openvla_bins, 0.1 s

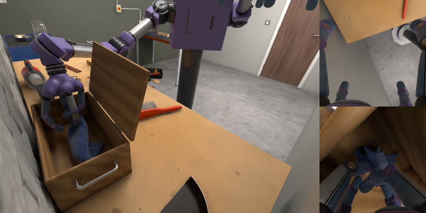R -325 58 603, 20 95 24, 66 5 -75, 2, tips 0 -9 178, -23 0 138, 2 13 179, -50 0 179. L 290 -293 439, -5 84 54, -92 -25 30, 195, tips 0 110 179, 110 0 179, 0 -110 179, -110 0 179. Camera 478, 5 -84 -54

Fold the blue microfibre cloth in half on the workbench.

129 125 123 125 130 128 0 128 128 128 128 128 128 128 128 128 128 128 128 128 128 128 128 128 128 255 128 128 128 128 128 128 128 128 128 128 128 128
